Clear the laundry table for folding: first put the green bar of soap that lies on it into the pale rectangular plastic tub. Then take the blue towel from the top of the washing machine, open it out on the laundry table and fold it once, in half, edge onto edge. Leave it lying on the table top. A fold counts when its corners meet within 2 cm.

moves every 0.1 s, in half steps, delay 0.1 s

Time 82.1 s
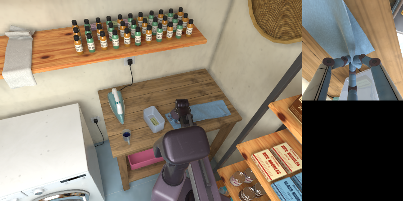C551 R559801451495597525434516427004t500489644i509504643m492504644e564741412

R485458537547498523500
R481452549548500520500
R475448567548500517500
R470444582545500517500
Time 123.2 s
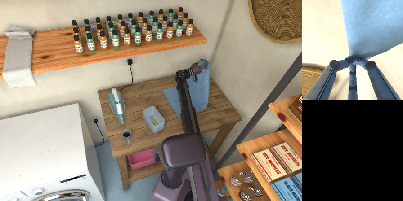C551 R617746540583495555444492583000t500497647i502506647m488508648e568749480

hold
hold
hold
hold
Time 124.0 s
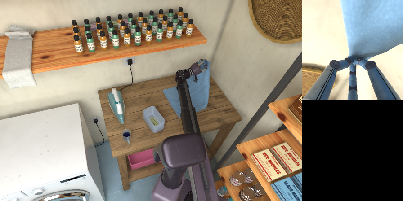C551 R617746540583495555444492583000t500497647i502506647m488508648e567749480

hold
hold
hold
hold
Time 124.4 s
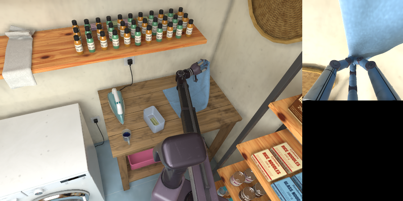C551 R617746540583495555444492583000t500497647i502506647m488508648e568749480

hold
hold
R479500492
R456502485
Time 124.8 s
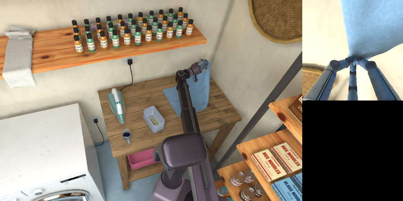C551 R617746540583495555444492583000t500497647i502506647m488508648e568749480

R424508476499500503500
R402512471498500504500
R387520468495500508500
R382526469493500511500
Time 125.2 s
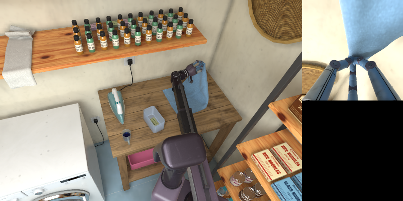C551 R607747536583497556444491583000t500497647i502506647m488508648e560749478

R383536473491500515500
R383544478488500519500
R387554480486500523500
R389562484482500525500
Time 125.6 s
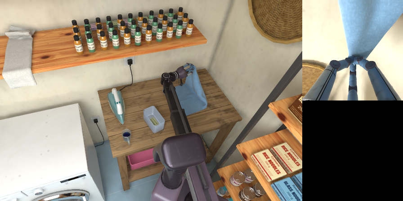C551 R589753532583506556445491583000t500497647i502506647m488508648e545749473

R394570488480500529500
R399576492478500532500
R405582495477500535500
R409588497475500539500
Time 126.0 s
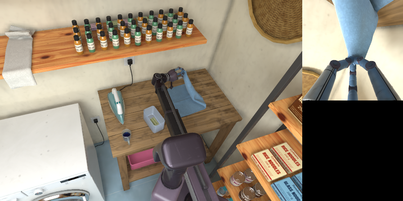C551 R571765530580526554446492584000t500497647i502506647m488508648e529749473

R416592497473500540500
R425590499473500540500
R444568501479500531500m540476460
R468542501486500520500
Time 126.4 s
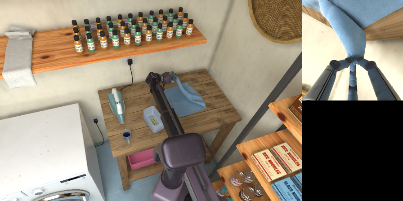C551 R559778529573547549448493585000t500498647i502506647m488508648e522749475

hold
hold
hold
hold
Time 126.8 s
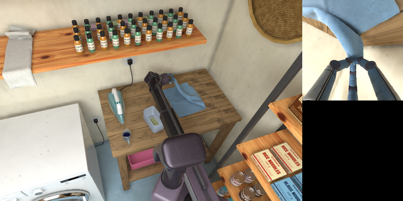C551 R557781530571552547448493585000t500498647i502506647m488508648e521749476

hold
R491512501495500508500
R482526502492500514500
R472546503484500524500
R464558503481500530500
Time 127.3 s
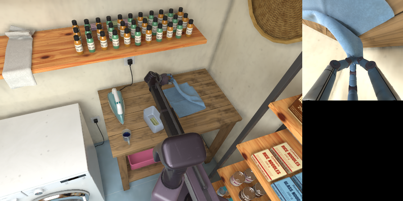C551 R556783530569556546448493585000t500498647i502506647m488508648e521749477

R463566504477500535500
R464568503475500536500
R468566505475500539500
R473560505476500538500
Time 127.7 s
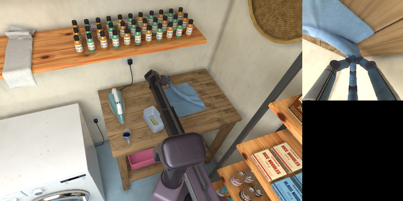C551 R550793530558571539450494586000t500498646i502506647m489508647e521749481

R477552505477500535500
R483540503480498529500
R489526502486500520500
hold
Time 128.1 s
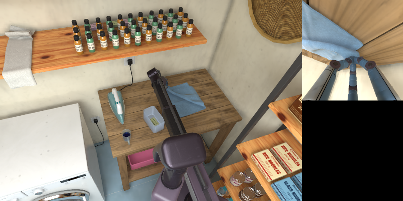C551 R546801530545584530450496587000t500498646i502506647m489508647e525749487

hold
hold
hold
R497504499498500504500
R497506499497500507500
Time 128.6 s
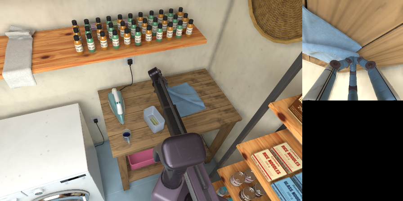C551 R546802530542586528451496587000t500498646i502506647m489508647e527749489

R494512499493500511500
R492516498491500515500
R491520496488500519500
R489520497486500520500
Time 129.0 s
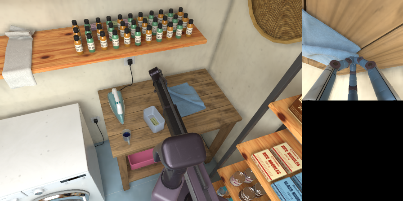C551 R545804530537589525451496587000t500498646i502506647m489508647e528749490

R492518498488500519500
R494514499489500516500
hold
hold
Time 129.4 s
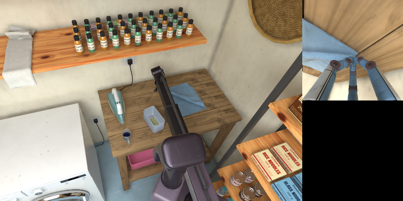C551 R543807529529594519451497587000t500498647i502506647m489508647e532749493

hold
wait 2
Rt500529477i465476462m535478466
Rt500509490i484487483m519488484
Rt500483500i511502497m496501497
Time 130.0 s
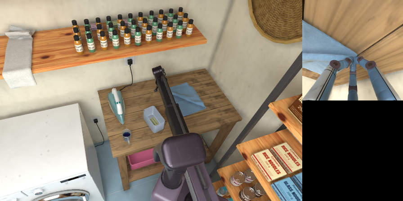C551 R543807529527595518451497587000t500497647i503506647m489508647e532749494

Rt500475501i521509500m487507500
Rt500476501i524512501m485509501
Rt500486500i517509502
Rt500497500i507503501m495503501
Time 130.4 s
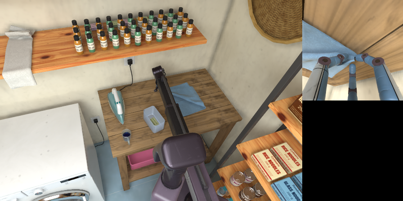C551 R543807529527594518451497587031t500475647i518511646m480511646e532749494

Rt500501500i501500500
Ri499499500m501500500
hold
Ri499500500
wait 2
R500494500
R500482500e500482500
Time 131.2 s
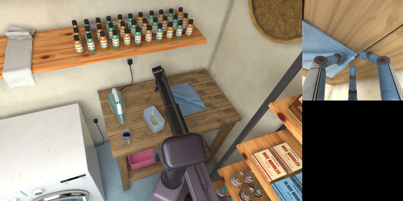C551 R543807529527594518451497587041t500472647i525514646m475514646e532749494

R500462500e500464500
R500446500e500450500
R500438500e500440500
R500444500e500444500
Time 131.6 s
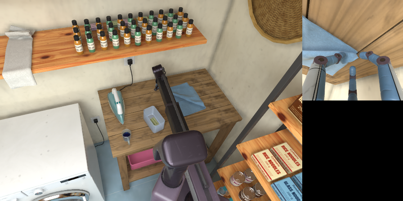C551 R543803529527594518451497587041t500472647i525514646m475514646e532745494

R500460500e500460500
hold
hold
hold
